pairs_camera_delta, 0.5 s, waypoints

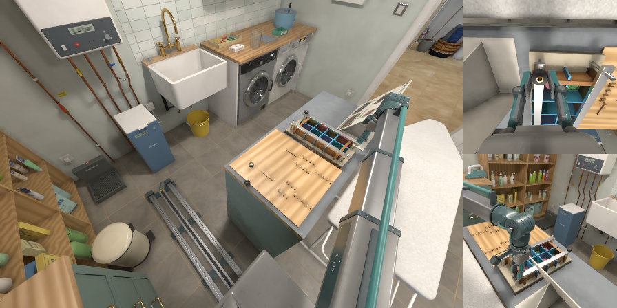R 695 -81 897, 0 61 79, -70 57 -44, 29. Base. Camera 1613, 0 -62 -79

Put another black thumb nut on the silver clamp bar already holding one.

position x=+0 y=+6 z=+6 rotation rx=+5.2 ry=+16.6 rz=+19.8 grip=-28
